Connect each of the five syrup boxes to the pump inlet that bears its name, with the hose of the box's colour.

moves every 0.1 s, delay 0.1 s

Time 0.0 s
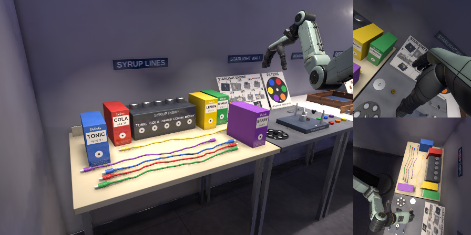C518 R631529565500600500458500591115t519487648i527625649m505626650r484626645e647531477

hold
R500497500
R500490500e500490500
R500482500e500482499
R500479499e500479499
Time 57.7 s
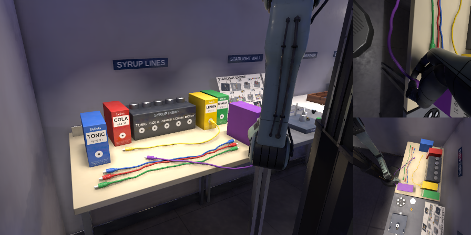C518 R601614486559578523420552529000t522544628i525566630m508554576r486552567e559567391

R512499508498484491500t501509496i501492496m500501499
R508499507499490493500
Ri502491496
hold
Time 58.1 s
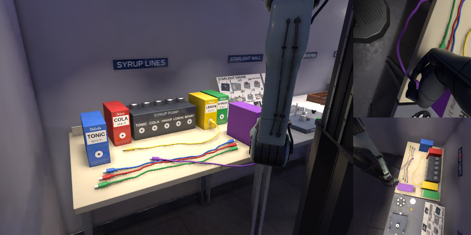C518 R606613490562571534423563510000t522544629i525566630m508555575r486552567e560567394

R500500500500500500500
hold
R501499500499497500500
R502498501498490499500
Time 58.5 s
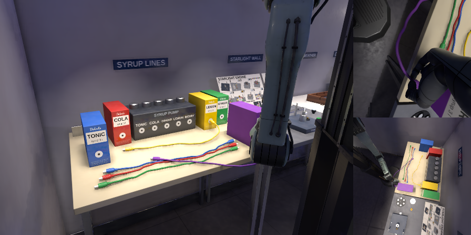C518 R606613490562571534423563509000t522543629i526566630m508555575r486552567e560567394

R503497503498483499500
R504496505497478499500
R505496506497477498500
R504498507497480498500t501511495i501490495m500499501
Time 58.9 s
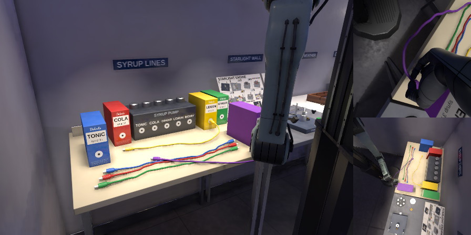C518 R607612492552571548425565486000t522543629i526566631m508555575r486552567e562567397

R503499507498485499500t501510495i501491495
R502499504499492500500
R500499501499498500500
hold
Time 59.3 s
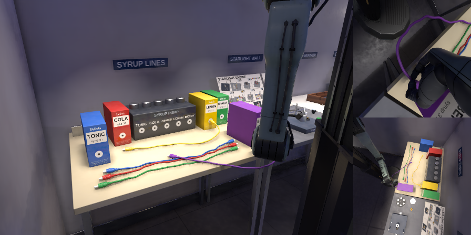C518 R608612495543572555430565470000t522543629i525566630m508554576r486552567e564567401

hold
hold
R499500503498501499500
R498499505497501498500
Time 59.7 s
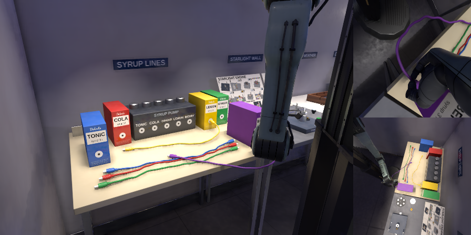C518 R608612495544572554430565470000t522543629i525566630m508554576r486552567e564567401

R497499505
R498500504499500500500
R499500503
R498500503
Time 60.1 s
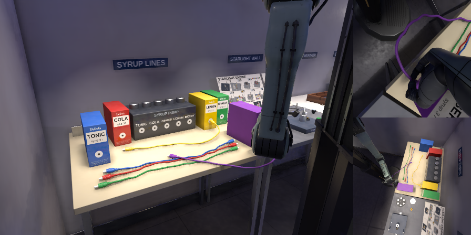C518 R607611497545573552431565469000t522543629i525566630m508554576r486552567e565566404

hold
hold
R500500501t502511495i502490495
Rt502513493i502488493
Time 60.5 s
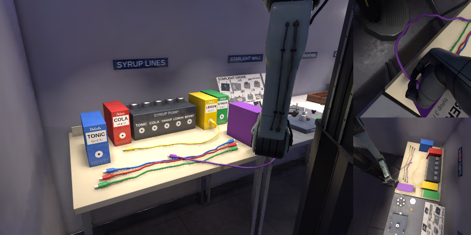C518 R606611497545573552431565469000t522543629i525566630m508554576r486552567e565566404

R500499501501499500500t503516492i503486492
R500499500505495502500t503518490i504484490
R500500500509491504500t503520489i504482489
R500499499511489505500t503521488
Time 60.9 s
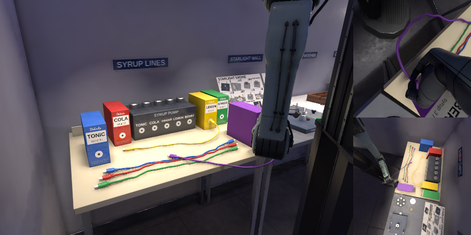C518 R606611498541571558431565469000t522544629i525566630m508554576r486552567e565566403

R499498499511489505500
hold
R499499500502498500500
hold
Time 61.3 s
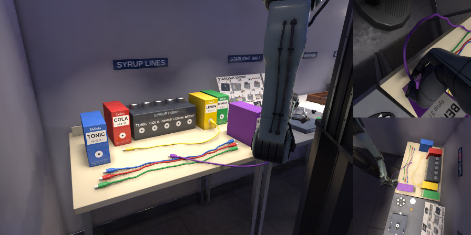C518 R606611498530565570431565469000t522544629i525566630m508554576r486552567e564567398

hold
R498500500501500501500
R497500500503501502500
R496500502
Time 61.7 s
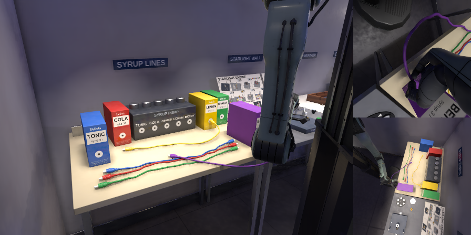C518 R606611498529564571430565470000t522544629i525566630m508554576r486552567e563567398

R496499504
R496498505
R495497506
R495497508
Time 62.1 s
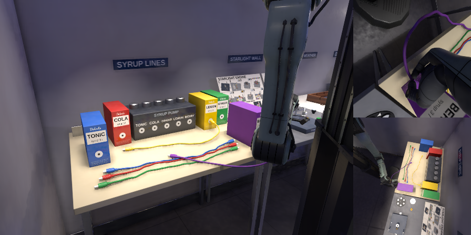C518 R605611499530564571430565471000t522544629i525566630m508554576r486552567e563567398

R495498509
R495498508
R496497505
R497498503
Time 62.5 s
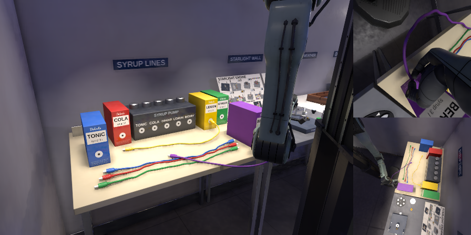C518 R605611500529564571430565471000t522544629i525566630m508554576r486552567e563567398

R499499500
R500500498
R500500497
hold
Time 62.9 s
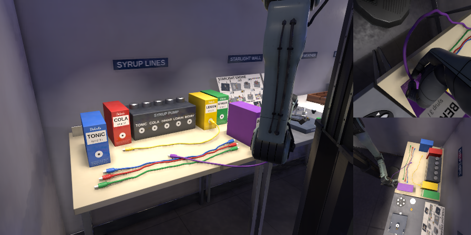C518 R605611500529563572430565471000t522544629i525566630m508554576r486552567e563567398

hold
Rt503519489i504483489m500500501r500499501
Rt502510494i502493495m500499506r500498505
Rt501499499i500504499m500499510r500497508
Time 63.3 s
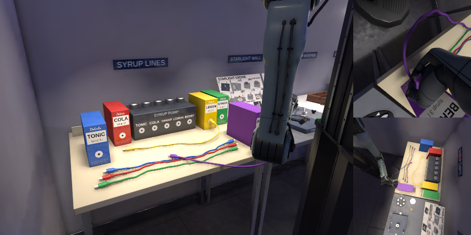C518 R605611500529563572430565471000t522544629i525566630m508554576r486551567e563567398

Rt500495500i499508500m500501509r500499506
Rt500494500i498507500m500500507r500499507
Rm500500505r500499506
Rt500498500
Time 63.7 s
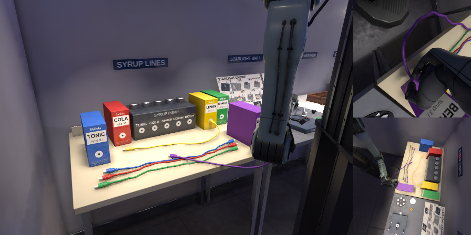C518 R605611499529563572430565471005t522539629i524574630m508553588r486549577e563567398

R500500500i500499500
Rt500501500i500499500
hold
R498496497
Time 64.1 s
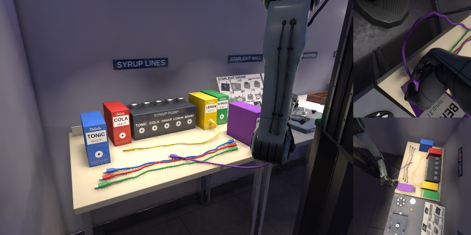C518 R605611499529563572430565471006t522538629i524574631m508553590r486548580e563567398

R493489492
R489478488499505501500
R488466487496514504500
R483467486494520505500
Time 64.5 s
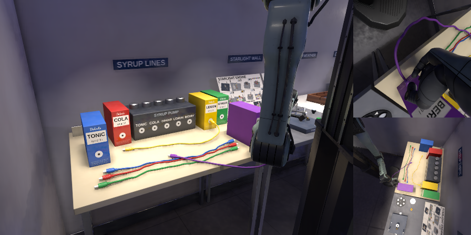C518 R601603495532565569427563474005t522539629i524574631m508553590r486548580e561567395

R473479485493524504500
R467490485492526503500
R465496487493526503500
R465499490494525502500
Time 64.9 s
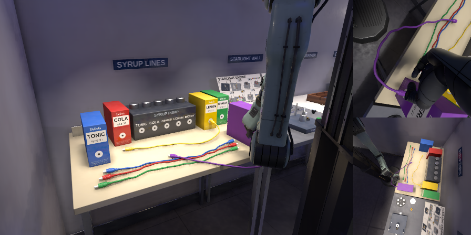C518 R590595487550573546418558497005t522539629i524574631m508553590r486548580e560567392

R466501493494525502500
R466501497495525501500
R466501500497525501500
R465501500499526501500
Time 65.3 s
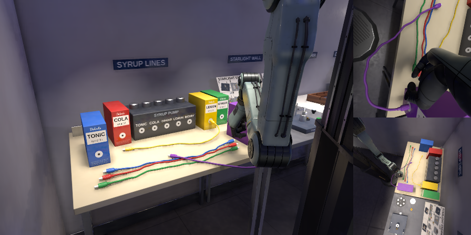C518 R575596484562576517422558524005t522539629i524574631m508553590r486548580e559567392

R465500501500527501500
R465501502502527502500
R466501502504527503500
R466501502505527504500
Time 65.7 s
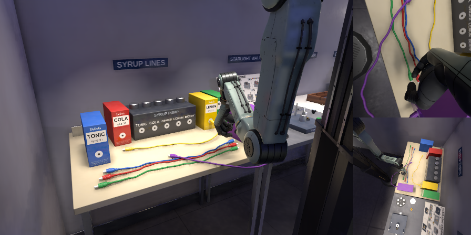C518 R559596483563577492438556555005t522539629i524574631m508553590r486548580e558567397

R467502501507526505500
R468502499510525506500
R470503497511524508500
R472502496512524510500
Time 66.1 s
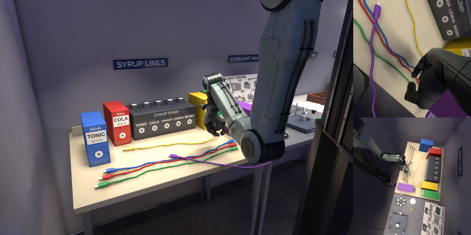C518 R544597482551583479462544582005t522539629i524574631m508553590r486548580e557567398

R472503495512523512500
R471503494513521513500
R470504494513520514500
R470504493513520515500
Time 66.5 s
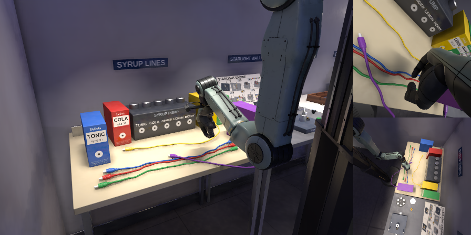C518 R530599480528594482488522597005t522539629i524574631m508553590r486548580e559567392

R470505492512519517500
R470506492512518518500
R469508492510518518500
R469511492509517517500
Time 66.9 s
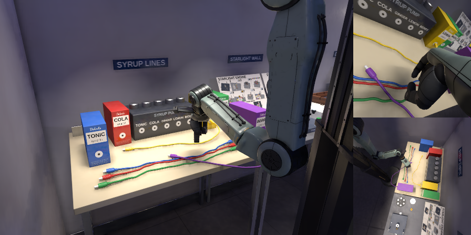C518 R515602477499600496514504599005t522539629i524574631m508553590r486548580e564567383

R470517492508516517500
R471521493506515516500
R477521495503511512500
R485519498502507507500
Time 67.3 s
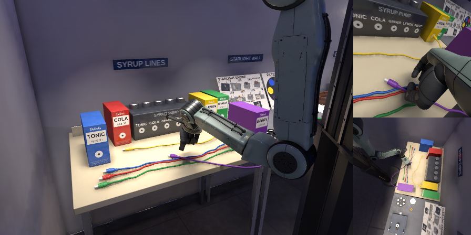C518 R501610475477597510537499593005t522539629i524574631m508553590r486548580e569566381

R493512500
hold
hold
hold
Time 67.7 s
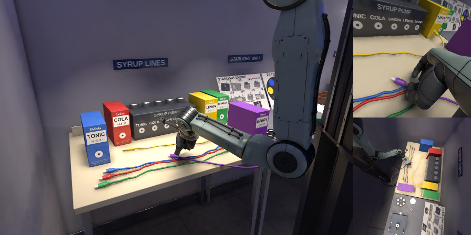C518 R498614475473596512540500591005t522539629i524574631m508553590r486548580e570566382

hold
R496509502499501501500
R493518504
R495521503500501500500
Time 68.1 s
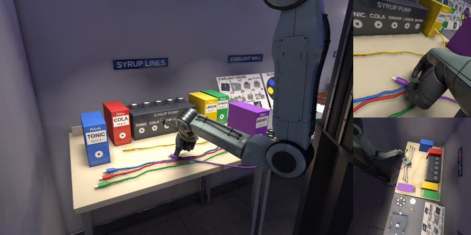C518 R497616475473595511541501591005t522539629i524574631m508553590r486548580e569566382

R498519501
R500512500
hold
hold
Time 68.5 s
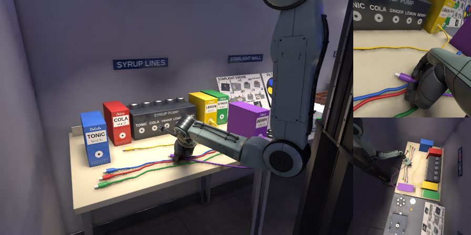C518 R496623476473595512542501591005t522539628i524574631m508553590r486548580e568567384

hold
Rt499499501
Ri500498500
Rt500503500i501495500
